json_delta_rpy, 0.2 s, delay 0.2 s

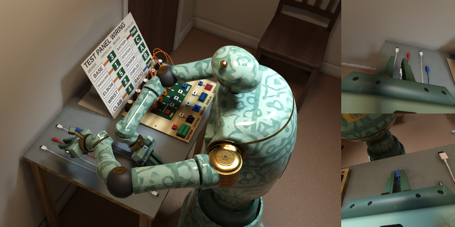R 325 45 15, -77 13 -62, 17 99 -1, 12. L 702 116 103, 81 -16 -57, -21 -98 -2, 20. Base. Camera 192 972 1433, 8 -65 -76, -97 -23 9

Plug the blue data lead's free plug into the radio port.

{"right": {"position": {"x": -1.6, "y": 0.4, "z": 9.6}, "rotation": {"roll": -1.4, "pitch": -9.1, "yaw": 0.1}, "grip": 0.00}, "left": {"position": {"x": -1.6, "y": -16.6, "z": -2.9}}}
